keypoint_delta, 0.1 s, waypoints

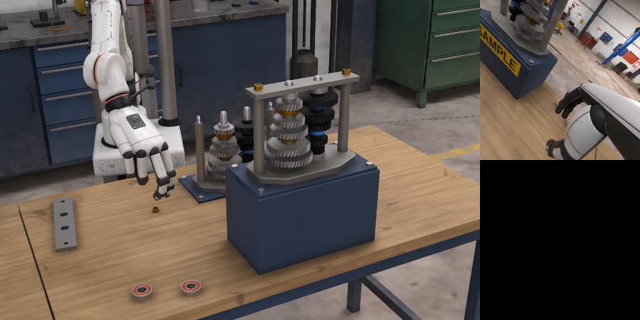R -228 695 1352, 0 100 2, 63 2 -78, 64, tips 21 24 176, 34 109 178, 9 109 178, -14 57 94, -30 56 85. Base. Camera 1676, -1 43 91, 100 2 0

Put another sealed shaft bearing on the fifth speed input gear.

R530540423510501495490499493t500500500i500500500m501500500r499500500l500500500 B500499500
